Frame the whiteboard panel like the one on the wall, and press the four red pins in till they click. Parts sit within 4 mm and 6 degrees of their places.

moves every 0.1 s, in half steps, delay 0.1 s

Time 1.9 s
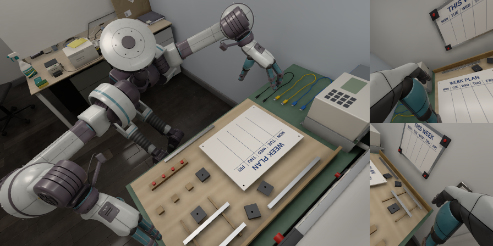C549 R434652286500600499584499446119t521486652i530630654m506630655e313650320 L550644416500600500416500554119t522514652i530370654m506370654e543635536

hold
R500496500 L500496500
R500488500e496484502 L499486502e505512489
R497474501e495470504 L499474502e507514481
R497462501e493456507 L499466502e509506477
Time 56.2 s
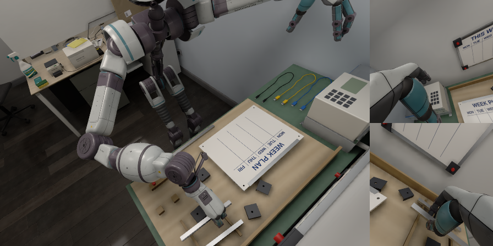C549 R493697307503600497559495420008t522545653i529574654m505573655e368666370 L587593409500600500422500562119t522514652i530370654m506370654e600593522

R562482589500526502500
R566494594500528502500e569526499
R567502596502526502500e579528501
R565500596502526502500e586528506
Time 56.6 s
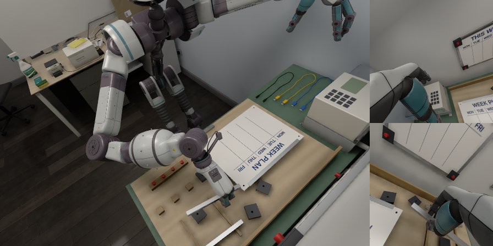C549 R504690323503600496545495411008t522545653i529574654m505573655e379670369 L587593409500600500422500562119t522514652i530370654m506370654e600594522

R565500596500528502500t500518494e594530510
R565498596500528500500e599528513
R567504598500526502500e603530517
R568500594500524502500e606524522
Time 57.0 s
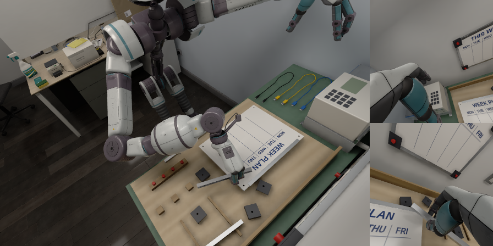C549 R517690343503600496526496404008t521545653i529574654m505573655e397676371 L587593409500600500422500562119t522514652i530370654m506370654e600594522

R562502589500524502500e603520526
R557502584500522502500e593500514
R549502574500520502500e570442477
R540500558502518500500e550392450
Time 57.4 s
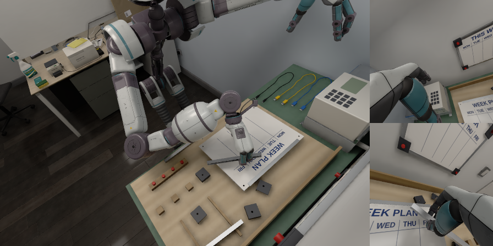C549 R530690362503600496509496401008t521545653i529574654m505573655e417679375 L587593409500600500422500562119t522514652i530370654m506370654e600594522

R530498544502516500500e544380449
R528502544502514500500e549394465
R539502560502518500500e571392479
R551502575504522501500e595386494
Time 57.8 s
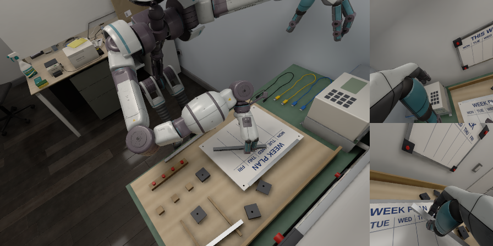C549 R537691374502600495498495400008t521545653i529574654m505573655e428658366 L587594409500600500422500562119t522514652i530370654m506370654e600594522

R542518559502518502500m501492496e579414503
R521540530e542456504
R503534507502502500500e510484500
R498514498e500494498
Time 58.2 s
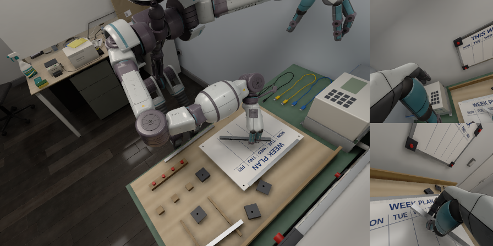C549 R546695386501600494487495401008t521544653i529574654m506573655e443641366 L588594410500600500422500562119t522514652i530370654m506370654e600594522

hold
hold
hold
hold
